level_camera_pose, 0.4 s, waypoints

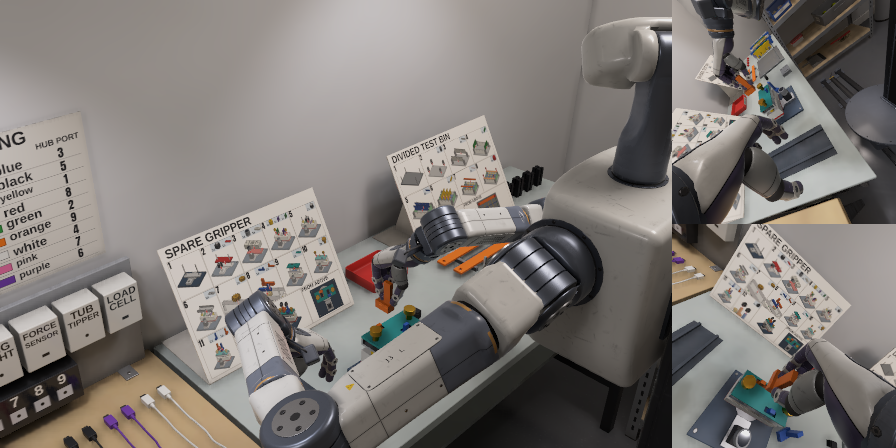R 106 870 1223, -3 100 0, -72 -2 69, 6, tips 16 31 124, 16 57 125, 6 45 62, -10 43 56, -22 42 51. L -45 891 984, 0 100 0, -66 0 -75, 67, tips 15 -6 124, 24 -88 126, 7 -88 126, -10 -40 66, -22 -39 59. Base. Camera 1059, 0 50 87, 100 0 0
R527717556497600500428498569006t500500500i500500500m500500500r500500500l500500500 L489723496500600500434500425067t500500500i500500500m500500500r500500500l500500500 B500500500

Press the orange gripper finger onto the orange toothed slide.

R527722555497600499428498569000t500522492i504478491l501499501
